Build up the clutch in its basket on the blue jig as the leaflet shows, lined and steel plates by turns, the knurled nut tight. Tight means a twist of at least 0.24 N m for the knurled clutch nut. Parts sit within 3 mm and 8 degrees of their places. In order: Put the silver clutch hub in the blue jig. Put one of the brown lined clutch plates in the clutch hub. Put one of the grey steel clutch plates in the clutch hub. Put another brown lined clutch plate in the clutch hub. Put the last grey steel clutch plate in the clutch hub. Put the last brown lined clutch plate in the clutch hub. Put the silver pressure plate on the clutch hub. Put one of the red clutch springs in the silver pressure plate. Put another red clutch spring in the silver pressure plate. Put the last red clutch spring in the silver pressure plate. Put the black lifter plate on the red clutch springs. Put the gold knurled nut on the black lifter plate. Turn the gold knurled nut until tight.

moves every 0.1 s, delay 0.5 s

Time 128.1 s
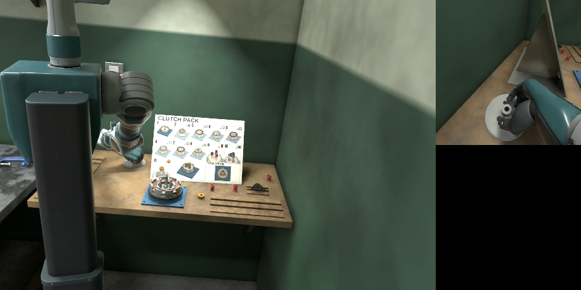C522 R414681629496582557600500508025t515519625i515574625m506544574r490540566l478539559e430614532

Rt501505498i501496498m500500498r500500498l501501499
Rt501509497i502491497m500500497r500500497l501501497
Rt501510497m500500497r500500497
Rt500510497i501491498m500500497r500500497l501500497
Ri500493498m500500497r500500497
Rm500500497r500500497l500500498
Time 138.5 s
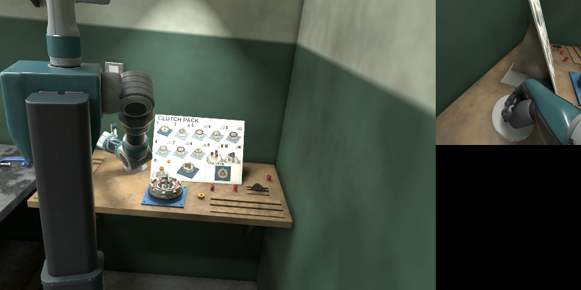C522 R417679622493582557599500512000t515537623i516558625m506543573r490540565l479539559e439624523

hold
hold
hold
hold
R501501488500499500500t500496500i499503500
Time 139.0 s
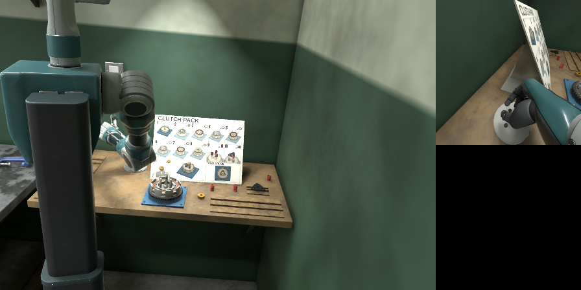C522 R417667622493582557599500512003t515534624i516560625m506543574r490540566l479539559e443624524

R503502478t500490500i499509500
R505503474500498500500t500486500i499514500
R504503478500498500500
R502502486
hold
hold
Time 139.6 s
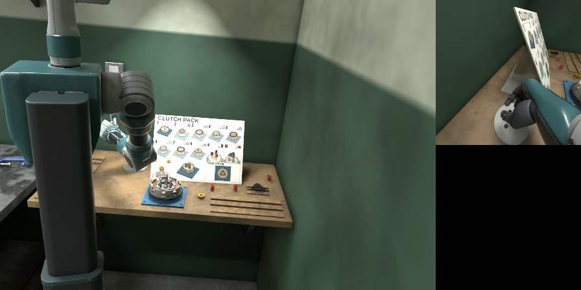C522 R417667619492582557599500513006t515532624i515561625m506544574r490540566l479539559e446627520

hold
hold
hold
R499509507
R499518515
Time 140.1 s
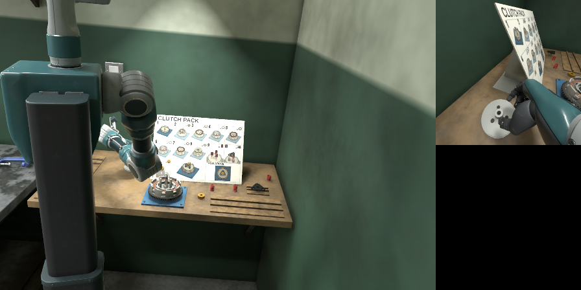C522 R419668612491582557599500515024t515519624i515574625m506543574r490540566l479539559e449630516

R499521515500501499500
R498518510
R499517503
R500514500
R500509498
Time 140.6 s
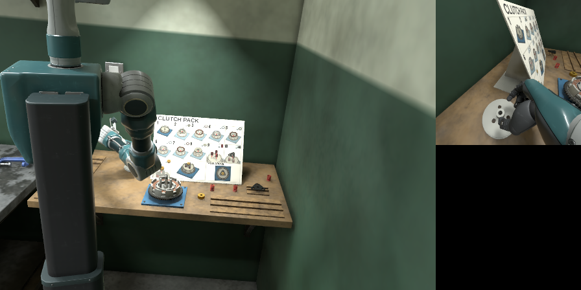C522 R419673616491582557599500515025t515519624i515574625m506543574r490540566l479539559e447628518

hold
hold
hold
Rt500506500i500495500
Rt500512500i500490500
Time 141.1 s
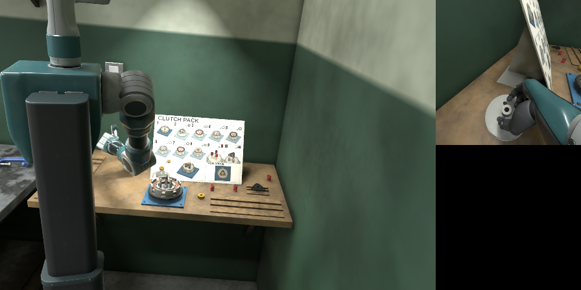C522 R419681618492582557599499514025t515519624i515574625m506543574r490540566l479539559e443627520

Rt500512500i500489500
Rt500504500i500494500
Rt501502499i501498499m500500499l500501500
Rt500506498i501494498m500500497r500500497l501501498
Rt501510497i502491497
Ri501492498m500500497r500500497l501500497
Rt501510497i501492498m500500497r500500497
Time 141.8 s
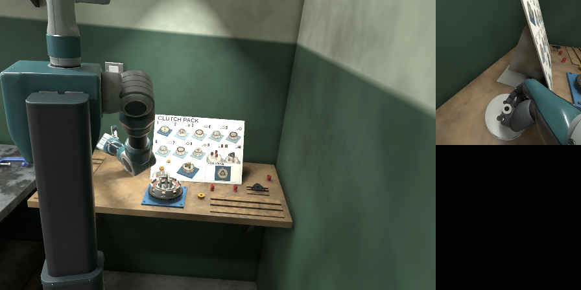C522 R418681618492582557599500514010t515529625i515566625m506543574r490540566l479539559e443627520

Rt500507498m500500497l500500498
Ri501494499m500500497r500500497l500500498
Rt500502500i500498500m500500497l500500498
Rt500502500i500498500m500500497r500500497l500501498
Rt500504499i500496499m500500497r499501498l500501498
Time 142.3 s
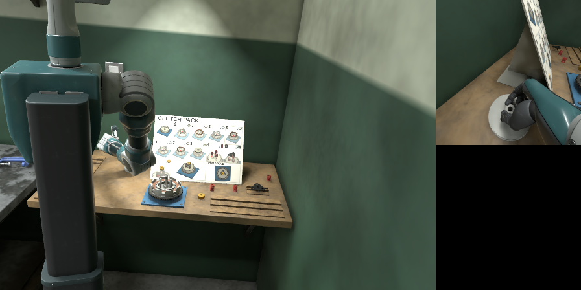C522 R418681618492582557599500514001t516535622i517559623m506543571r491540562l479539557e443627520

Rt499493503i499507503m500500508r499501507l500499506
R499497499t499496502i499505502
R499492499t500502500i500498500m500501504r500501504l500500503
R499483499t499497501i499502501m500500502r500500502l500500502
R500475498m500500502
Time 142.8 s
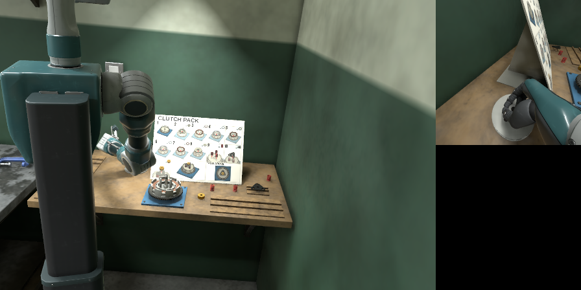C522 R418681618492582557599500514000t516541621i517554623m506543565r490540558l479540553e443627520

R500472498e508499503
R500475499i500501500
R500481500t500499500
hold
hold
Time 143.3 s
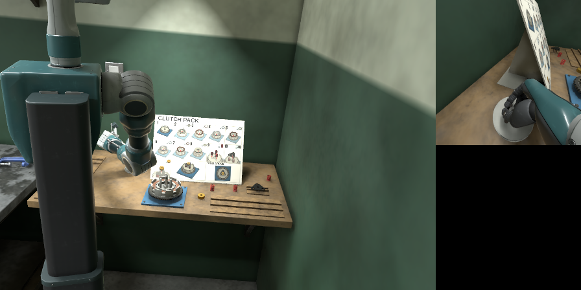C522 R418674618492582557599500514000t515536624i516559626m506543574r490540566l478539560e444627520

hold
hold
hold
hold
hold
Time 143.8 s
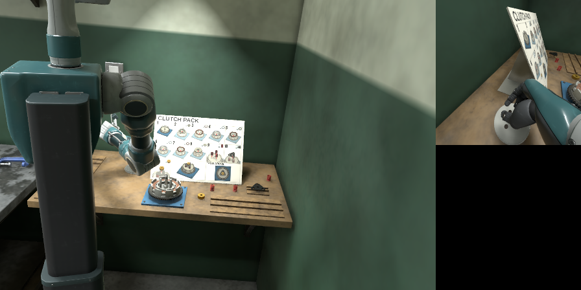C522 R418667618492582557599500514003t515534624i516560625m506543575r490540566l478539560e446627521

R499499499t500498500i500503500
Rt500489502i499513502m499501510
Rt500475502i503529502m498509531
Rt500462500i505534500m497537546
Rt501469498i507529497m500558537
Ri506517497m502550517
Rt500491498
Rt500495498i501503499m501509499
Rt500497499
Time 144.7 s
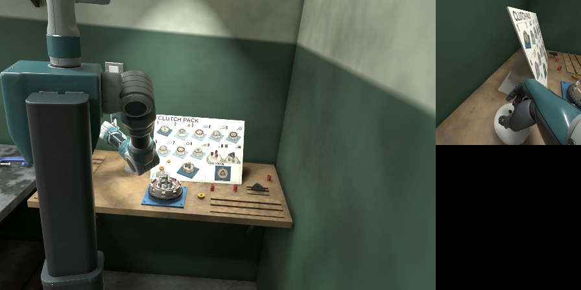C522 R418667618492582557599500514047t514509627i518588628m504555609r490540566l478539560e446627521

R499500499498498499500t500508501i500493501m500495500
R500500498494494497500t500514502i500489501m500488500
R501499498489490495500t500514501i500492500m500489500
R502499498484485493500i500496498m500489499
R502499498481482492500i500494499m500488500
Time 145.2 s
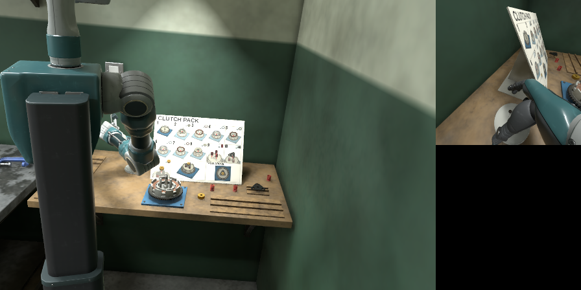C522 R418667618492582557599500514096t515488623i523603625m506605625r490540566l478539560e446627521

R501500498480481491500t500500498i500491499m500488500
R500500498480481490500t500501498i500489500m500488500
R501500498481482491500t500507499i500489500m500495500
R501500497483484492500t500511500i500495500m500495500
R500500498487488494500t500512500i500495500m500496500e500489512
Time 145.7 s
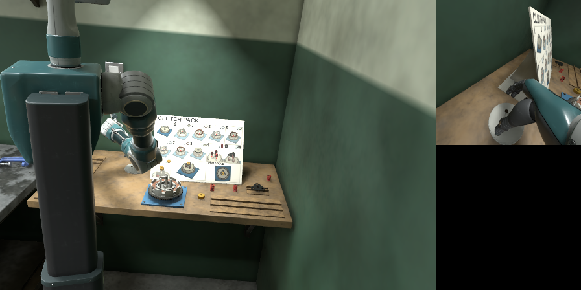C522 R419668617491593535594496535069t515505626i523590626m506588625r490540566l478539560e449625524

R499500498492493496500t500503500l501500499
Rt501513498i500490499m500492498r500500498l501501498
Rt500503500i500499500m500499500r500500501l501500500
Rt500508499i500496499m500497499r500500499l500500499
R500499499t499497501i500503500m500504501r500500501l500500501
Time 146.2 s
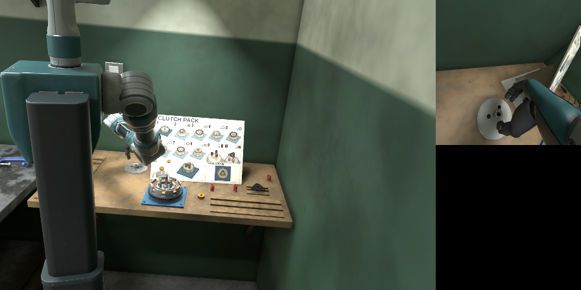C522 R419669615499600503578499562047t515515624i523577625m506576625r490540566l478539560e450619530

R500504499
R500514499
R499521498
R498521498500501501500
R499517498
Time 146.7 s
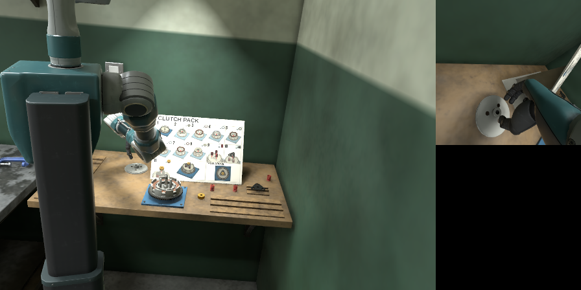C522 R420669615500600500577500564033t515523624i523571625m506571624r490540565l479539559e450619531

R500515498
R500511498
hold
hold
hold
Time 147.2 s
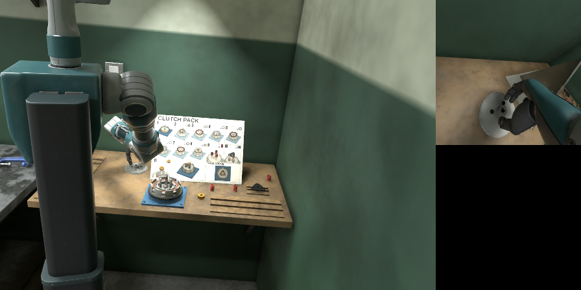C522 R419678615499600500578501563039t515520625i523573625m506574625r490540566l479539560e447619530

R500499499t500507500i500496500m500495500
Rt500513500i500490500m500489500
Rt500513500i500489500m500488500
Rt500505500i500489500m500489500
Rt500499500i500496500m500498500
Rt501508497i500499499m500498498r500500499l500500499
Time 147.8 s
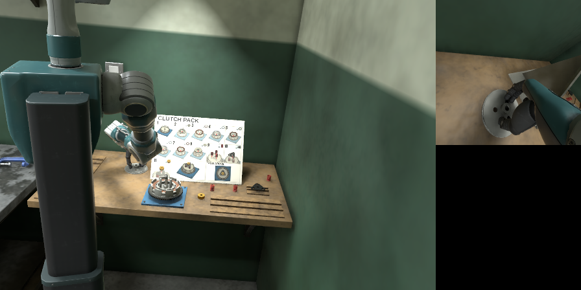C522 R419681615499600500578501563039t515520625i523573625m506574625r490540566l479539560e446620530

Rt502518494i499498498m500496497r500500497l500500497
Rt502523492i499494497m500492496
Rt502519493i499491497m500491496r500500497l501500497
Rt501518494r500500497
Rl501501498
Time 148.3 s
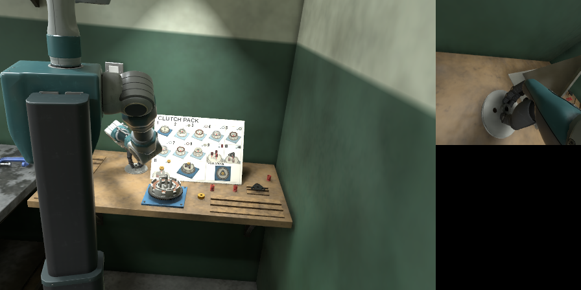C522 R420681615499600500578501563019t515528625i524562626m506562626r490540566l479539560e446620530

Rr500500497l500501498
hold
Rm499490496r500501497l500500498
hold
R499496499r500501498l500501498
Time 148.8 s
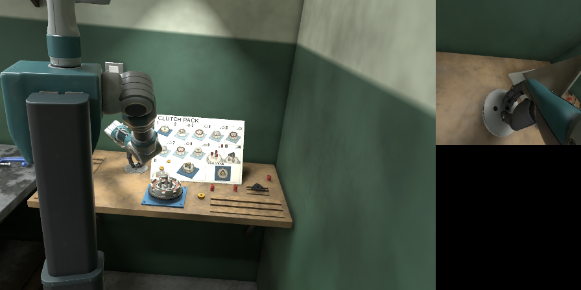C522 R420681615499600500578501563015t516533624i524563625m506563625r490540560l479540555e446620530

R499491499
R499483499
R500475499i498493498r500501499l500501499
R500472499
R500473499
R499481498r499501499
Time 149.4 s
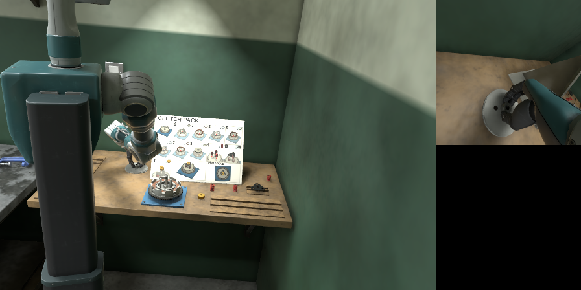C522 R419680615499600500578501563015t516533624i524562625m505563625r490541557l478541552e447620530

R499490498
hold
hold
R500495489e507502497
R499491476e513508491
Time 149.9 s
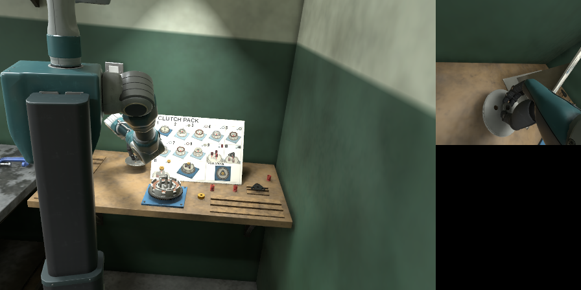C522 R420668615499600500578501563015t516533624i524562625m505563625r490542556l478542551e449619531

R499486462500498500500t500517495e519514483
R497483453500496500500e521516479
R492480447500489499500
R486480445500482499500
R481482451499475500500
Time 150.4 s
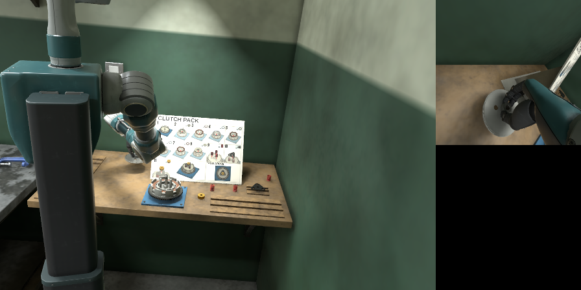C522 R419666612499600500578501563015t516533624i524562625m505563625r490543556l478542551e452620529

R479484458499470500500
R477485463499468500500t499517494e523499494
R476486464499468500500e522496497
R477487465499468500500
R477487465500468500500
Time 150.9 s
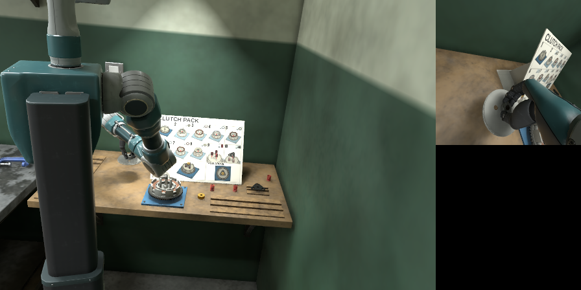C522 R415657587500600501564499577015t516533624i523562625m505563625r490543556l478542551e464628517

R478488467500470500500
R480489471500473500500
R485491478499479500500
R489493484499485500500
R494496492500492500500
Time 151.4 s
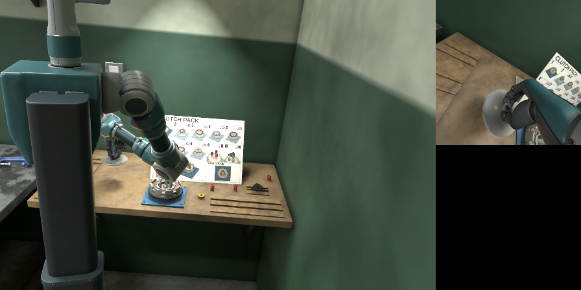C522 R404649569500600500513500599015t515533624i523562625m505564625r490543556l478542551e474627514

R498498496
hold
hold
hold
B499494494
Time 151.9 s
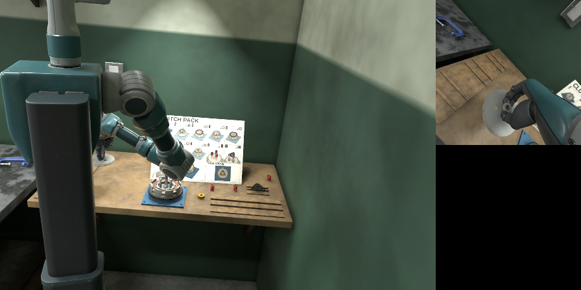C522 R396645557500600500474500597015t515533624i523562625m505564625r490543556l478542551e478625515

B498484483
Rt498516494m501490496 B496472471
B494463461
R503499500500500501500 B493456454
R501499499 B492453450
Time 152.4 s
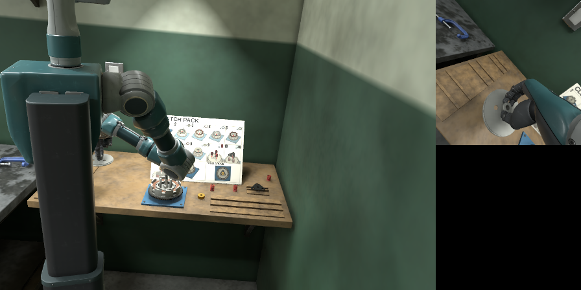C522 R396645557500600500473500596015t515533624i523562625m505564625r490543556l478542551e479625515

B492453451
B492457454
Rt501517494 B494463461
B495472470
B497483482
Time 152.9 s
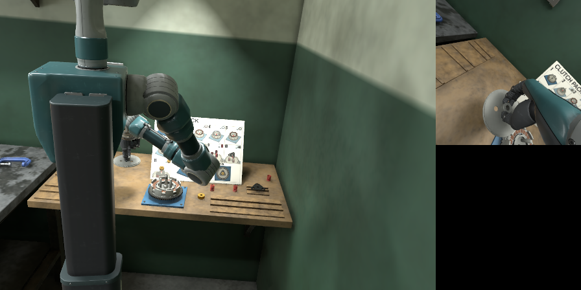C522 R432645560500600500487500599015t513533624i523561625m507564625r490543556l478542551e507625506

hold
hold
hold
hold
Rt502517494
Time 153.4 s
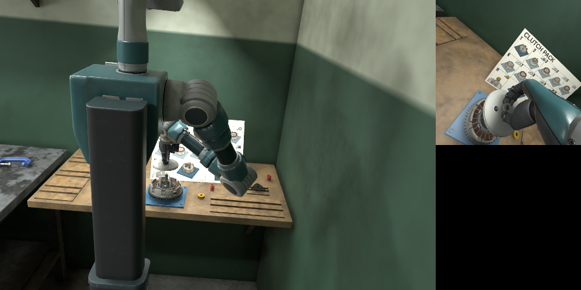C522 R464645558499600500500500600015t514533624i523561625m507564625r490543556l478542551e531625496

hold
hold
hold
R497507499
R496514498
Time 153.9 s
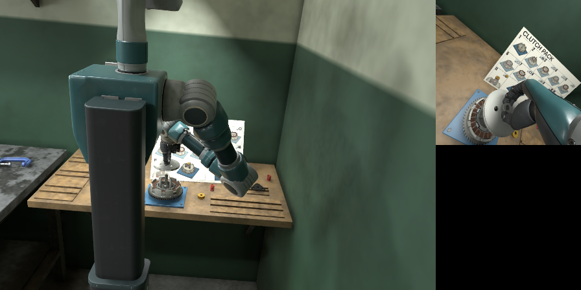C522 R463645559500600500500500600015t514533624i523561625m507564625r490543556l478542551e531625496

R495517497
R496515498
R497509499
hold
hold
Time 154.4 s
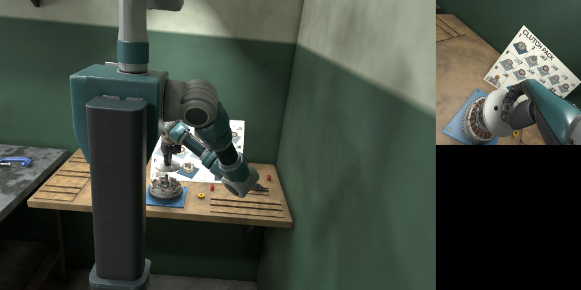C522 R463648558500600500500500600015t514533624i523561625m507564625r490543556l478542551e531626494

hold
R500502497500494499500
R500506495501489498500
R501509496501491498500
R500511498
R498511499500499500500t502517494m499489495
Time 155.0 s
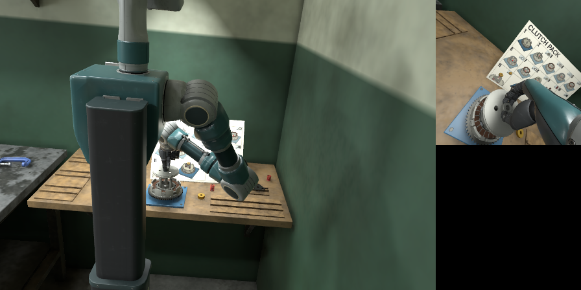C522 R462652558500600500500500600015t514533624i523561625m507564625r490543556l478542551e531627493

R498512499
R499511499
R499510499
hold
hold
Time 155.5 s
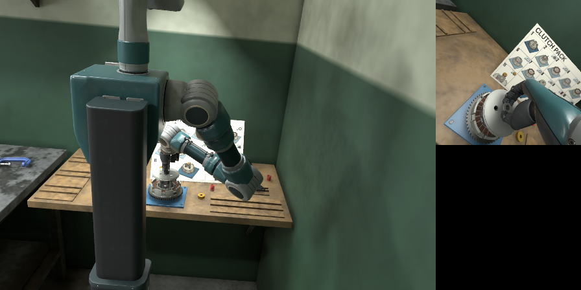C522 R462656557502600501489499599015t514533624i523561625m507564625r490543556l478542551e534626491

hold
R499500498t501513496i499495498m500492497
Rt500504499i500498500m500497499
Rt500499500i500501500m500501500
Rt500499500i500501500m500501500
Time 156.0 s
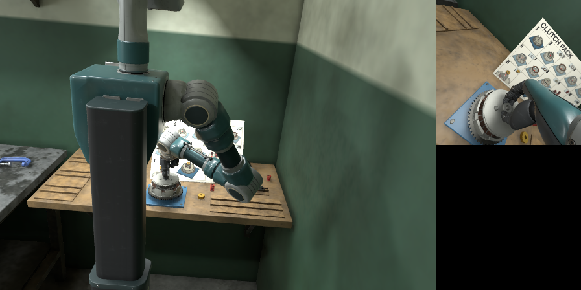C522 R462661557502600501489499599015t515533624i523561625m506563625r490543556l478542551e534626489

Rt500498500i500502500m500502500
Rt500498500i500502500m500502500
Rt500497500i500503500m500503500
Ri500502500m500503500
Ri499500500m500503500
R499500500i500499500m500503500
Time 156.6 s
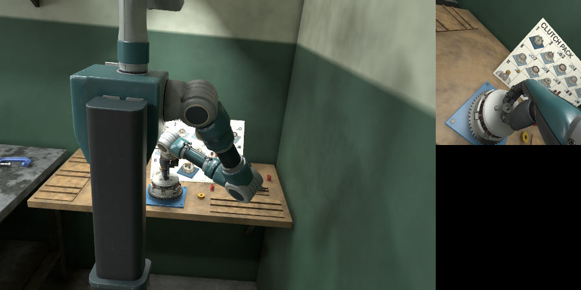C522 R462661557502600501489499599019t515531624i524564625m506565625r490543556l478542551e534626489

R499499500
R499491500
R499483499501500500500m500502501
R499477497507500503500t500498500i500501500m500499501r500498502l500499501
R500476495514500505500i500502500r500498506l501498505e515496487
R501480492522500508500m500498500r500499505l500499503e521496473
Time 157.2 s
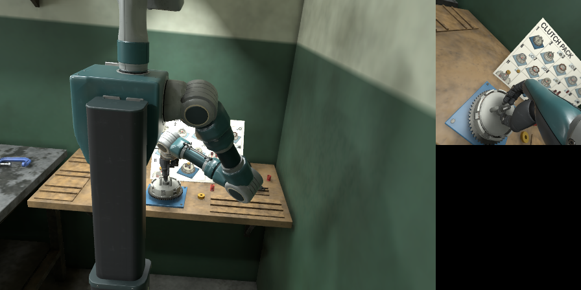C522 R462660557502600501489499599024t515528624i524565625m506569624r490543556l478542551e534626489

R501486490527500510500r500500503l501498505
R501490489529499510500i500501500r500501504l501499504
R500491490528499510500
R499493492522499508500r500500502
R498496494516500506500r500500502l500500501
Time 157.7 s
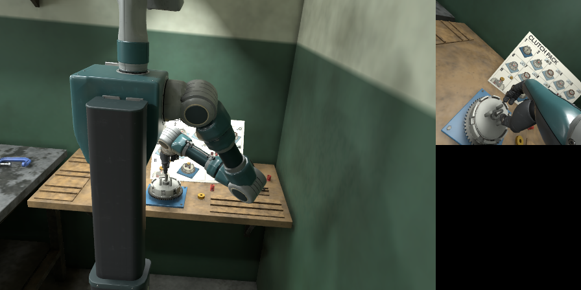C522 R462650557495598519490480597026t514526624i524567625m506568625r490541560l478540554e539625485

R499499498509500503500
Rr500499501l500500501
R499500500r500499501
hold
R501500499500501500500t501497500i500503500m500503500
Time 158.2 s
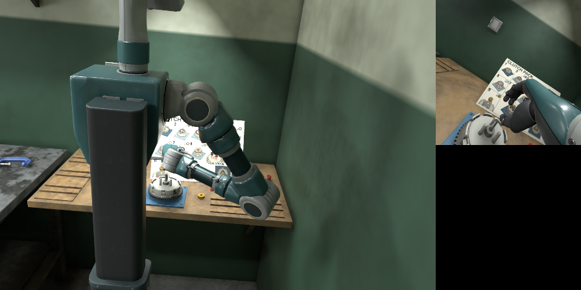C522 R462645554481579559496439579027t514526624i524568625m506568625r490541565l479539559e544625464

R512500502500505502500e505496498
R526500507499511504500t500497500
R541501512498517507500
R552503515497521509500e507494488
R558504517496524509500e507494493
R559505518493526508500e505496500
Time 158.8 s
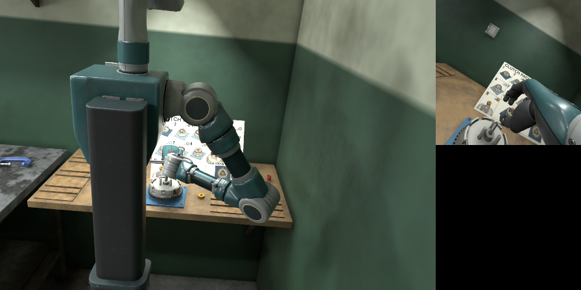C522 R463645554481578560497439579030t515525624i524569625m506569625r490540566l478539560e544625462

R559507518488526507500e503498507
R558508519484526507500e501499515
R555510519480525506500e498501523
R552512519477524505500e496502530
R549513518475523504500e494502536
